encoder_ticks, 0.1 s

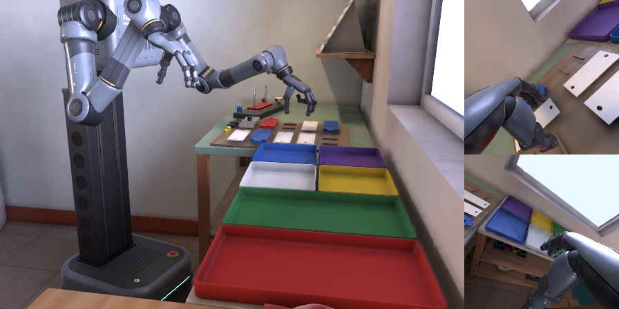R joints 11 18 -3 143 14 -115 20, 453 -247 1042, 0 0 -100, 100 0 0, 96, tips 17 -13 122, 29 106 123, 6 107 125, -18 107 121. L joints 17 26 -12 101 13 -78 29, 618 284 884, -1 0 -100, -99 -14 1, 63, tips 17 -7 124, 27 -87 125, 6 -86 124, -13 -40 67. Torso joints 666. Base. Camera 1195 -1297 1198, -46 85 -28, 88 47 0
2179,2253,2015,3680,2212,737,2274,96,17,-13,122,29,106,123,6,107,125,-18,107,121,2244,2345,1909,3197,2199,1155,2375,63,17,-7,124,27,-87,125,6,-86,124,-13,-40,67,666,0,0,2048

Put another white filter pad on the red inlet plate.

2178,2253,2015,3679,2213,738,2273,96,17,-13,122,29,106,124,6,107,125,-18,107,121,2303,2291,1854,3135,2131,1151,2446,63,17,-7,124,27,-87,125,6,-86,124,-13,-40,67,666,0,0,2048
